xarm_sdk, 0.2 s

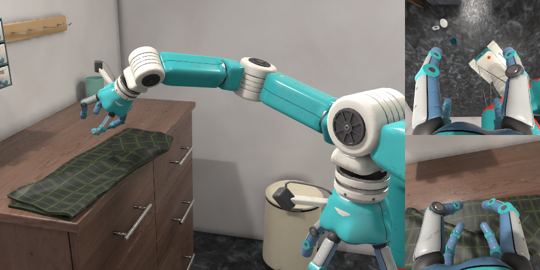R 522 -724 922, 39 -63 -68, -85 5 -53, 49, tips 0 -31 123, 31 0 123, 0 31 123, -31 0 123. L 418 -27 887, 0 0 -100, 0 -100 0, 126, tips 0 73 123, 73 0 123, 0 -73 123, -73 0 123. Camera 806 260 1249, -48 -80 -35, -86 51 0
right.set_servo_cartesian([521.9, -723.9, 921.9, -141.9, -30.7, -115.1])
right.set_gripper_position(328)
right.move_thumb(0.0, -31.1, 123.1)
right.move_index(30.9, 0.0, 123.2)
right.move_middle(0.0, 30.9, 123.3)
right.move_ring(-30.9, 0.0, 123.1)
left.set_servo_cartesian([418.2, -26.8, 886.7, -179.9, 0.3, 0.0])
left.set_gripper_position(850)
left.move_thumb(0.0, 72.7, 123.1)
left.move_index(72.8, 0.0, 123.1)
left.move_middle(0.0, -72.8, 123.1)
left.move_ring(-72.8, 0.0, 123.1)

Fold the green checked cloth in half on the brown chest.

right.set_servo_cartesian([483.5, -757.9, 923.4, -142.0, -31.2, -117.5])
right.set_gripper_position(335)
right.move_thumb(0.0, -32.3, 123.1)
right.move_index(31.6, 0.0, 123.2)
right.move_middle(0.0, 30.8, 123.2)
right.move_ring(-32.2, 0.0, 123.0)
left.set_servo_cartesian([418.2, -26.7, 886.8, -179.9, 0.2, 0.0])
